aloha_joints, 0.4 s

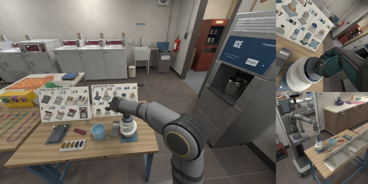R joints 4 17 41 99 -52 59 87, 496 173 218, 1 0 -100, 89 -46 0, 23, tips 11 21 104, 20 56 105, 3 57 105. Torso joints 526. Base. Camera 28 151 717, 82 -9 -56, -11 -99 0
[0.065, 0.297, 0.721, 1.732, -0.915, 1.036, 1.513, 0.28, 0.011, 0.021, 0.104, 0.020, 0.056, 0.105, 0.003, 0.057, 0.105, 0.526, 0.000, 0.000, 0.000]

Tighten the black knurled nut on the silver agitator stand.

[0.020, 0.332, 0.701, 1.685, -0.925, 1.131, 1.607, 0.10, 0.021, 0.054, 0.090, 0.017, 0.036, 0.097, 0.003, 0.046, 0.100, 0.526, 0.000, 0.000, 0.000]
